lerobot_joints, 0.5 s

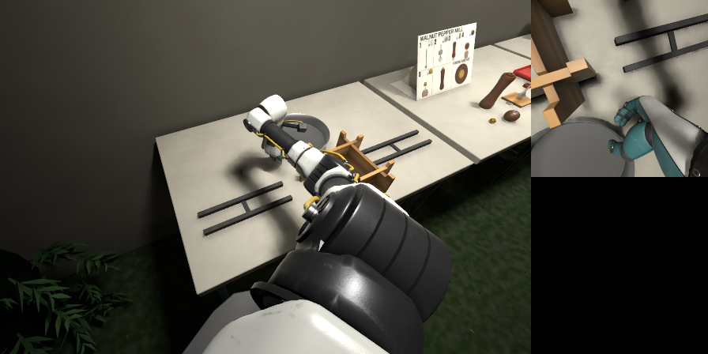R joints 17 47 67 35 -87 -111, 362 -660 66, 5 -72 -69, -5 69 -72, 32, tips 15 23 125, 23 70 125, 6 70 126, -10 40 66, -22 39 59. Torso joints 455. Base. Head -55 50. Camera 35 -70 702, 37 -52 -77, -82 -57 0
{"j1.pos": 16.9, "j2.pos": 46.7, "j3.pos": 67.2, "j4.pos": 35.4, "j5.pos": -87.5, "j6.pos": -110.5, "grip.pos": 34, "thumb_x.pos": 14.8, "thumb_y.pos": 23.1, "thumb_z.pos": 124.6, "index_x.pos": 23.3, "index_y.pos": 70.3, "index_z.pos": 125.2, "middle_x.pos": 6.3, "middle_y.pos": 70.5, "middle_z.pos": 125.6, "ring_x.pos": -10.1, "ring_y.pos": 40.4, "ring_z.pos": 66.0, "little_x.pos": -21.5, "little_y.pos": 39.3, "little_z.pos": 59.2, "t1.pos": 454.6, "forward.pos": 0.0, "left.pos": 0.0, "turn_left.pos": 0.0, "pan.pos": -55.1, "tilt.pos": 50.1}

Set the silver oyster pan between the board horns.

{"j1.pos": 19.9, "j2.pos": 45.2, "j3.pos": 61.6, "j4.pos": 33.3, "j5.pos": -85.4, "j6.pos": -113.5, "grip.pos": 34, "thumb_x.pos": 14.6, "thumb_y.pos": 23.1, "thumb_z.pos": 123.9, "index_x.pos": 23.3, "index_y.pos": 70.5, "index_z.pos": 125.3, "middle_x.pos": 6.3, "middle_y.pos": 70.4, "middle_z.pos": 125.7, "ring_x.pos": -10.1, "ring_y.pos": 40.4, "ring_z.pos": 65.9, "little_x.pos": -21.4, "little_y.pos": 39.4, "little_z.pos": 59.2, "t1.pos": 454.5, "forward.pos": -0.1, "left.pos": 0.0, "turn_left.pos": 0.0, "pan.pos": -55.0, "tilt.pos": 50.1}
